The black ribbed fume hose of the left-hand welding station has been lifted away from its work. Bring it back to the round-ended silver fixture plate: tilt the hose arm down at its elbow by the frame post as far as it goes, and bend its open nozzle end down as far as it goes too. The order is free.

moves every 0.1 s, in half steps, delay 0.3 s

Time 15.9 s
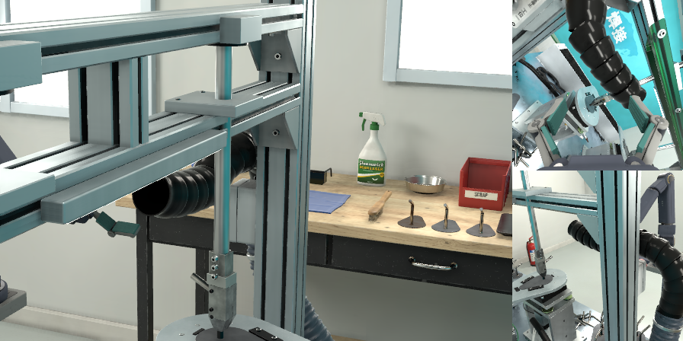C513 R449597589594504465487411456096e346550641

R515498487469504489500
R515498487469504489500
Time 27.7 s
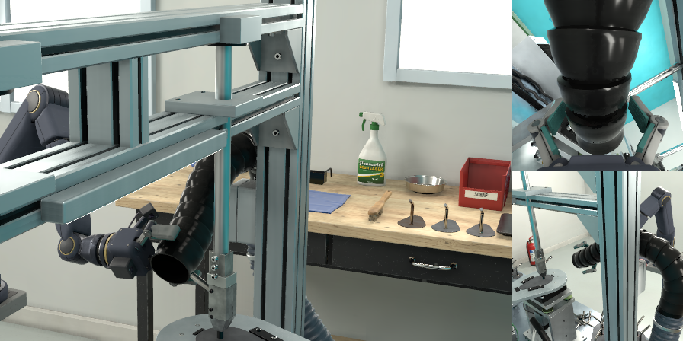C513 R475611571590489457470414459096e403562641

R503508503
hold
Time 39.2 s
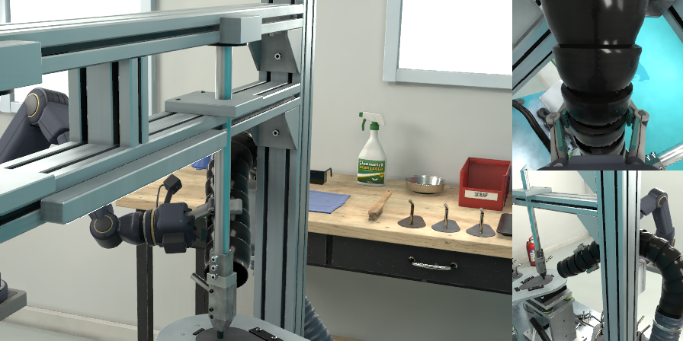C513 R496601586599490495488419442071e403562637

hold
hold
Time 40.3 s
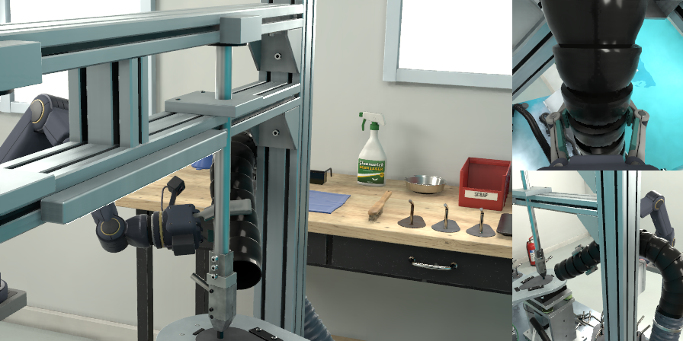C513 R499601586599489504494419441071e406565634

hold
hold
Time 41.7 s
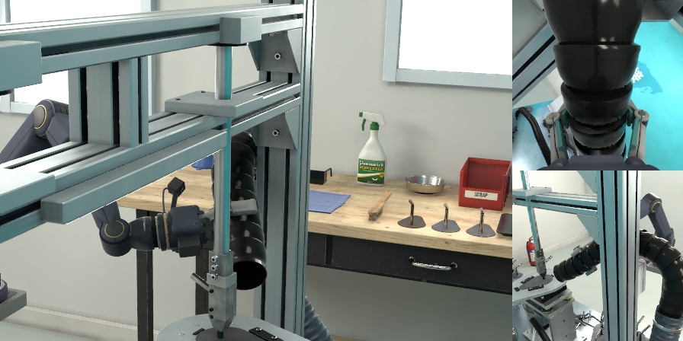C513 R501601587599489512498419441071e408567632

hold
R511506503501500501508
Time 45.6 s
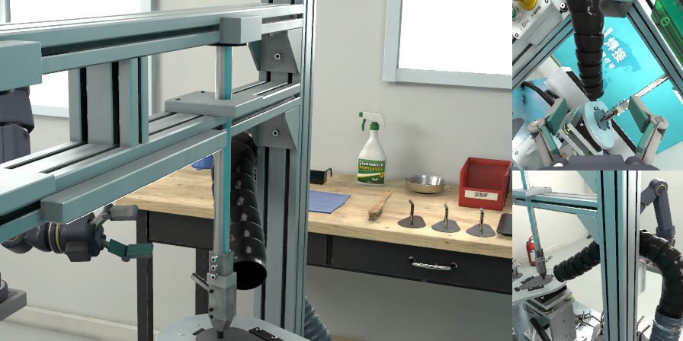C513 R456605582599490487484420442096e385554636

hold
hold
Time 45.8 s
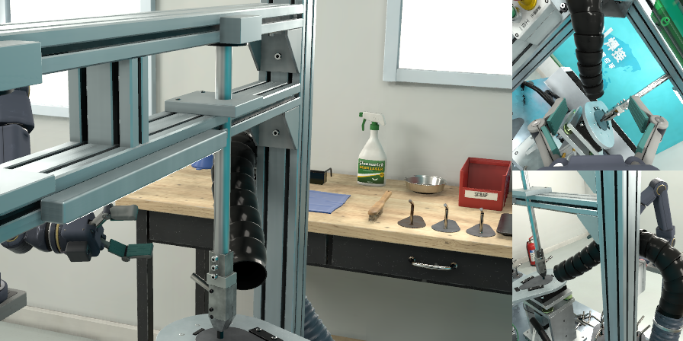C513 R456605582599490487484420442096e385554636

done
